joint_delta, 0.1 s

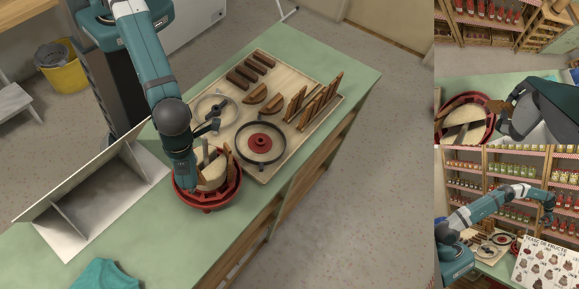R joints 17 59 48 67 25, 700 -170 243, -36 37 -86, 65 -55 -52, 8, tips 18 31 107, 18 61 107, 6 46 63. Torso joints 697. Base. Camera 1064 -397 992, -43 36 -83, 65 76 0

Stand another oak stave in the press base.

R531515529468620492t500504497i500496498m500499499 B500500500
